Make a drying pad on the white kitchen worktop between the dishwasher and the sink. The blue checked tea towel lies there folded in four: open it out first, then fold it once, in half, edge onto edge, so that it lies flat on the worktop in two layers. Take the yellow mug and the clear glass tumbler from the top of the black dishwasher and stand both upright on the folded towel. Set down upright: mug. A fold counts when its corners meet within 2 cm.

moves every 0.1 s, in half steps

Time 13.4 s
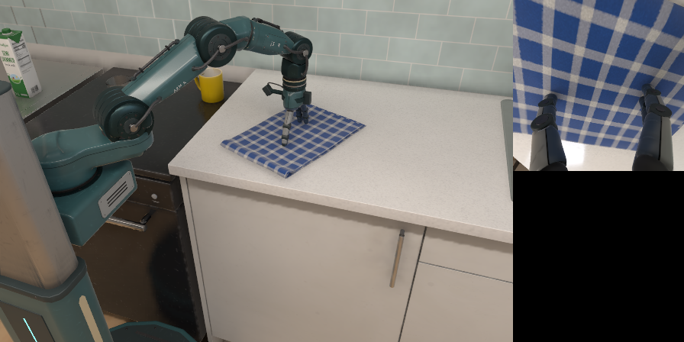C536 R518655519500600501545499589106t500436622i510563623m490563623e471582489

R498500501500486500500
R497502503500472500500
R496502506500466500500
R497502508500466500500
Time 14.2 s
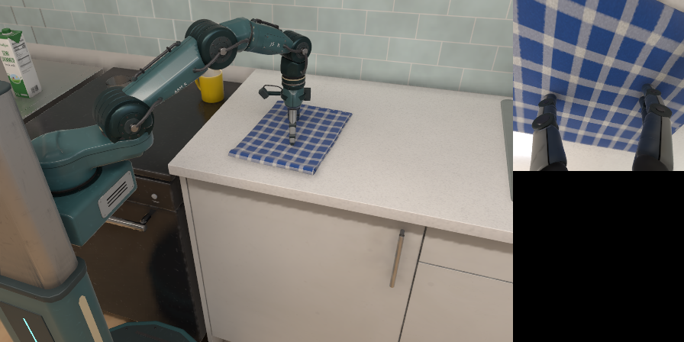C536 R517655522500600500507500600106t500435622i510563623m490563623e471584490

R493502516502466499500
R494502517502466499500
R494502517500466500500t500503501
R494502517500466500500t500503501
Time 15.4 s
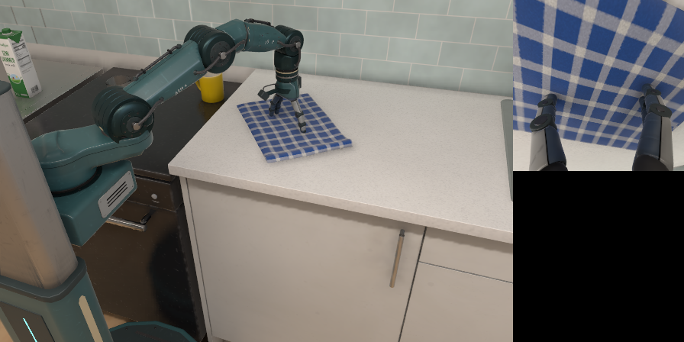C536 R515655533502600502441499581106t500436622i510563623m490563623e469589496

R490502525505466496500
R490502523506466498500
R490502525506466498500
R493502526506466498500
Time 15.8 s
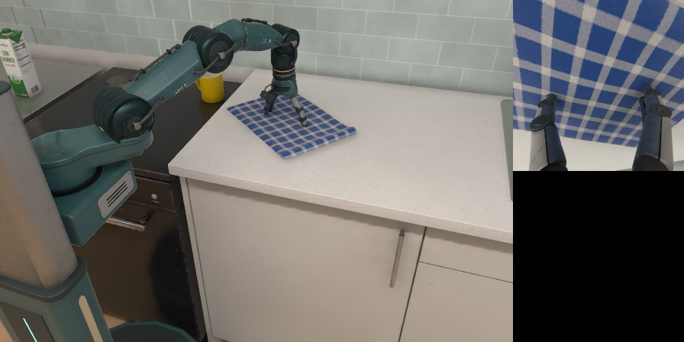C536 R513655539503600506422499562106t500436622i510563623m490563623e468589498

R491502527506466498500
R491502527507468497500
R491502527509468496500t500504502
R493502526510468498500
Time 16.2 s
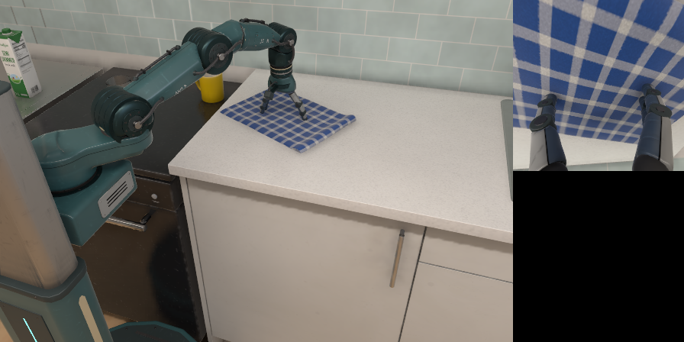C536 R512655545504599511409499542106t500436622i510563623m490563623e468591500

R491502527512468498500
R490502525512470498500
R493502516506480500500
R496502506503492501500
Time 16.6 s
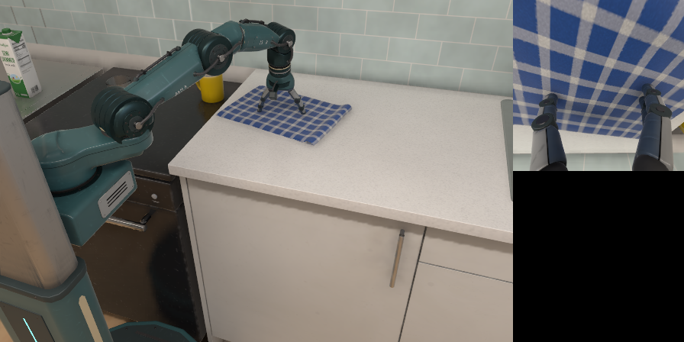C536 R511655550503598518403499524106t500437623i510563623m490563623e468592500

hold
hold
R493480498501504502500t500505500i500495500m500496500
R489458500501510502500t500512500i500488500m500488500
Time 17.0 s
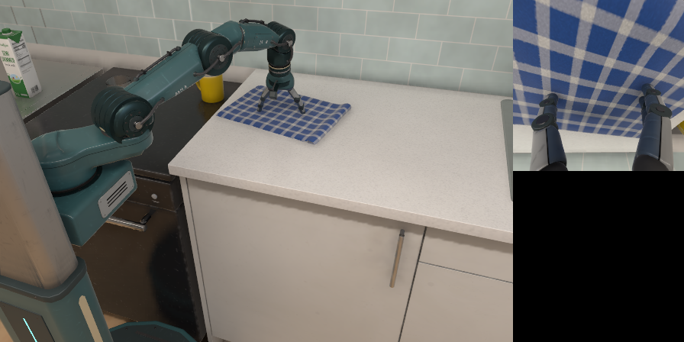C536 R511653550503598518403498524106t500439623i510561623m490562623e467591500

R480458499500522504500i500488500m500488500
R472470500500532504500t500509499i500489499m500489499e485472495
R470484499500536504500t500507499i500489499m500489499
R471492498500538504500t500506500i500489500m500489500
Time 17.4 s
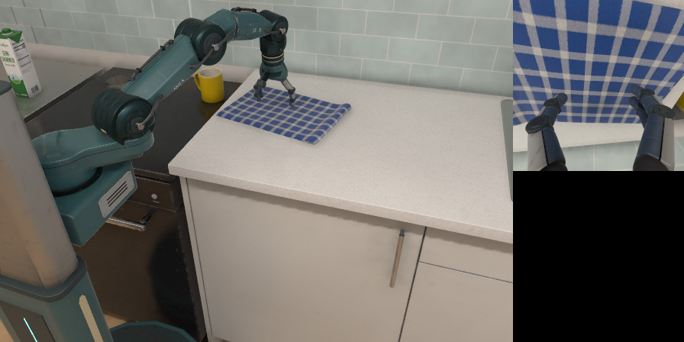C536 R506647550504598518410496544080t500452622i510546623m490546623e464584499

R470494499498538505500t500505500i500487500m500488500
R470494501497538503500t500506500i500487500m500487500
R470494501497538503500t500507500i500488500m500488500
R472494500500538504500t500509500i500489500m500488500
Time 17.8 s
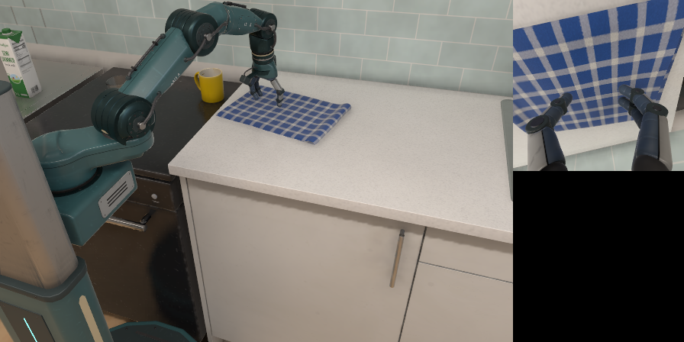C536 R500646551506599515426494567058t500458623i510531623m490532623e460579499

R471494498500538504500t500509500i500495500m500495500
R470494499498538505500t500509500i500495500m500495500
R470494501498538505500t500510500
R470494501498538505500t500505499i500495499m500495499
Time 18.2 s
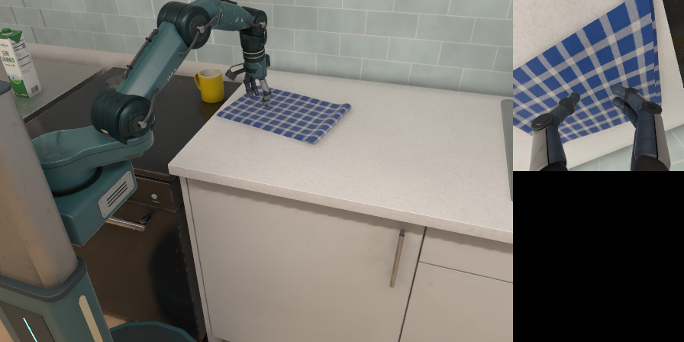C536 R494645551506599512448493585041t500469623i510525623m490525623e457575499

R472494500499536503500t500516496i500486497m500485497
R472494500499536503500t500503500i500499500m500499500
R472494500500538504500t500512498i500494499m500494499
R471494498498538505500t500497501i500506501m500507501
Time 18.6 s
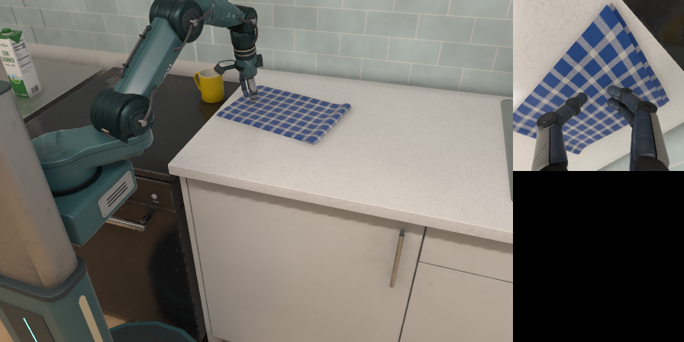C536 R489644551506599510470492595025t500478621i510518622m490518622e453572500

R471494498498538505500t500497501i500505501
R470494501498538505500
R472494500500538504500
R472494500500538504500
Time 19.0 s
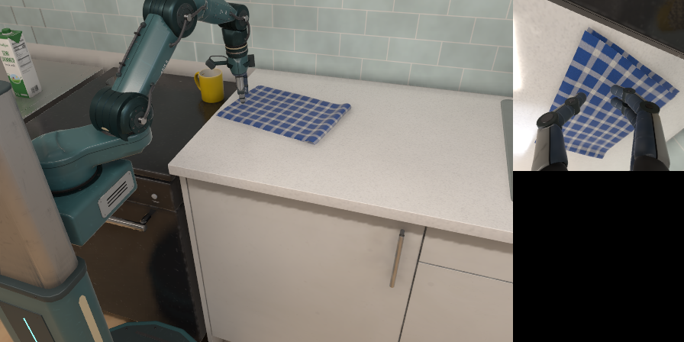C536 R483643551505600507502493600032t500476622i510522623m490523623e450570501

R472494500500538504500
R472494500497538503500e490498502
R472494500497536503500
R473496497498536505500
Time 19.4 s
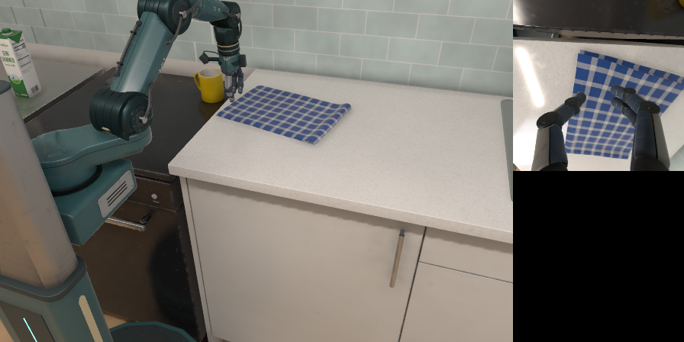C536 R477642552504600504530495595032t500476622i510523623m490523623e447568501

R472500500500538504500
R472508500500536504500
R480522499499526503500
R489532498499514503500
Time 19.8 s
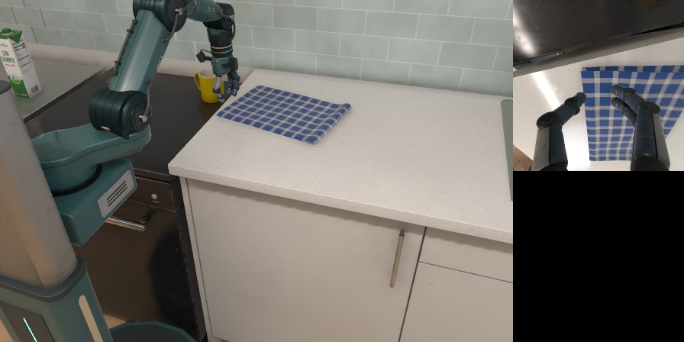C536 R472644552502600502553497585032t500476622i510523623m490523623e445568502

R496524500
hold
hold
hold
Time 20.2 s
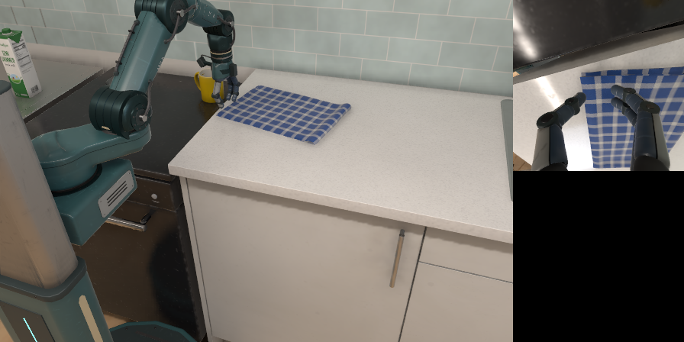C536 R471647552501600502554497584032t500476622i510523623m490523623e446569503

hold
hold
R501498497
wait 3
R499510498502500499500
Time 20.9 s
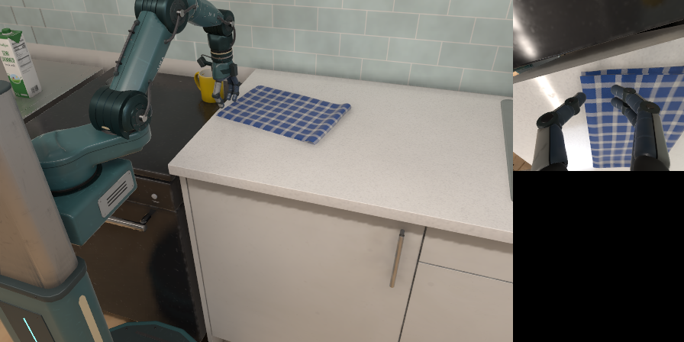C536 R472647552501600502554497584032t500476622i510523623m490523623e446569503

R499520498
R499524498502502499500
R499524498
R499522498
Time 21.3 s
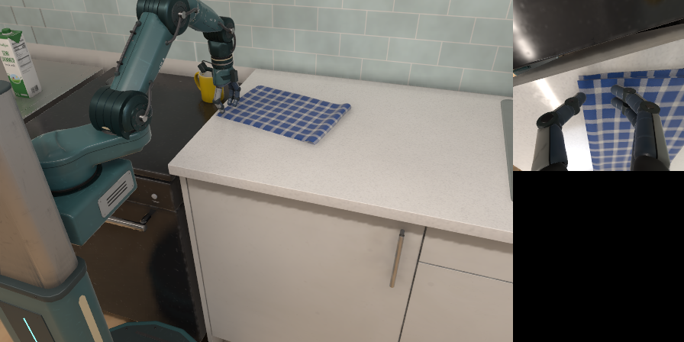C536 R472652552502600503555496583032t500476622i510523623m490523623e446570504

R497516499502500499500
R497508499
hold
hold
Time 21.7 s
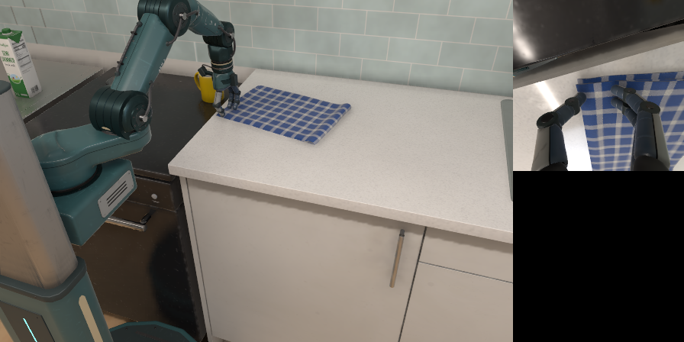C536 R472654552502600504555495583032t500477622i510523623m490523623e447571504

Rt500499500i500501500
hold
hold
R499502498i500501501
hold
R499502498t500498501
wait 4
Rt500505500i500495500m500496500
hold
Rt500505500i500495500m500496500
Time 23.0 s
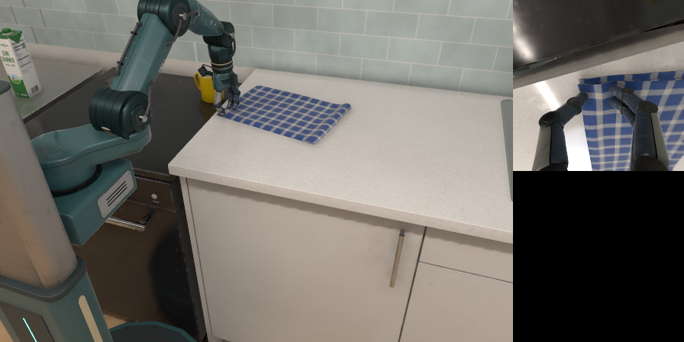C536 R472654552502600504555495583026t500480622i510520623m490520623e447571504

Rt500505500i500495500m500496500
Rt500505500i500495500m500496500
Rt500505500i500495500m500496501
Rt500505500i500495500m500496501
